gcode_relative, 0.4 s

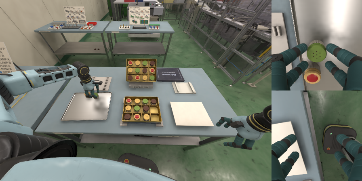R 346 -362 973, 0 0 -100, -100 -8 0, 70, tips 19 -43 131, 19 43 131, -19 43 131, -19 -43 131. L 446 420 901, 0 0 -100, -97 -23 0, 32, tips 19 24 131, 19 -24 131, -19 -24 131, -19 24 131. Base. Head 15 50. Camera 127 20 1428, 62 16 -77, 26 -97 0

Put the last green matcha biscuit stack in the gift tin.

T1 G91 G1 X0.0 Y0.0 Z0.0 A0.0 B0.0 C0.0 S69.3
T2 G91 G1 X0.0 Y-0.2 Z-4.9 A0.0 B0.0 C0.0 S32.4
